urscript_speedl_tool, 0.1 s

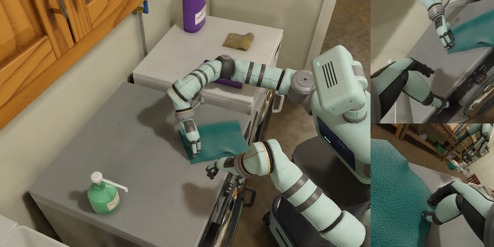R 5 877 726, 1 100 -1, 28 -2 -96, 21, tips 14 25 103, 17 56 104, 3 61 104. L 93 784 533, 0 100 0, 87 0 -49, 66, tips 13 0 105, 17 -79 107, 4 -79 105. Camera 892, -2 72 69, 100 3 0

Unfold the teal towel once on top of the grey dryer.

speedl(in_tool([0.000, 0.000, 0.000, 0.00, 0.00, 0.00]), a=5) # right
rq_move(244) # right
set_thumb([0.000, 0.000, 0.000]) # right
set_index([0.000, 0.000, 0.000]) # right
set_middle([0.000, 0.000, 0.000]) # right
speedl(in_tool([-0.042, -0.024, 0.017, -0.01, 0.01, 0.67]), a=5) # left
rq_move(50) # left
set_thumb([0.000, -0.027, -0.002]) # left
set_index([0.000, -0.009, 0.004]) # left
set_middle([0.000, 0.000, 0.000]) # left
